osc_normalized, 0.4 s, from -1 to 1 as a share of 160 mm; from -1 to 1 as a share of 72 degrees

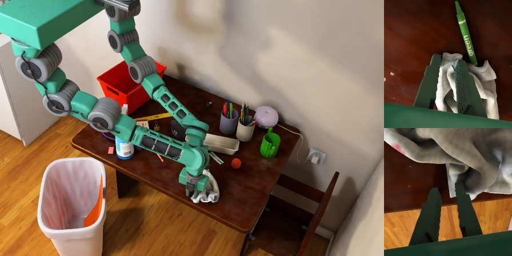R 551 -73 755, 0 0 -100, 99 11 0, 22. L 481 62 755, 0 0 -100, 93 36 0, 22. Base. Camera 963 -1022 2184, -30 64 -70, 87 49 7

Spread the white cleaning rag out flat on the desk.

[0.001, 0.005, -0.062, -0.002, 0.003, 0.000, 0.99, -0.001, 0.001, -0.062, 0.000, -0.003, 0.000, 1.00, 0.000, 0.000, 0.000]
